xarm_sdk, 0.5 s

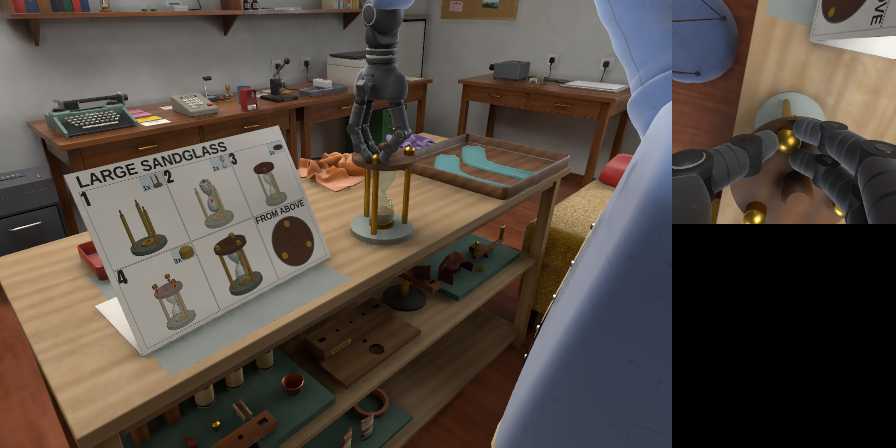R 607 -134 215, -1 0 -100, 99 15 -1, 11, tips 0 -17 176, 15 17 178, -15 16 178. Base. Camera 25 578 493, 63 -64 -44, -71 -70 -1
arm.set_servo_cartesian([607.2, -134.1, 214.8, -179.6, -0.1, 98.8])
arm.set_gripper_position(61)
arm.move_thumb(0.0, -16.6, 175.8)
arm.move_index(15.2, 17.5, 177.8)
arm.move_middle(-15.2, 16.2, 177.5)
base.move(0.0, 0.0, 0.0)

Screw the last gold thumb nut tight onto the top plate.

arm.set_servo_cartesian([607.3, -134.5, 220.0, -179.8, -0.1, 108.5])
arm.set_gripper_position(115)
arm.move_thumb(0.0, -22.2, 175.9)
arm.move_index(15.2, 21.5, 177.8)
arm.move_middle(-15.2, 21.4, 177.6)
base.move(0.0, 0.1, 0.0)
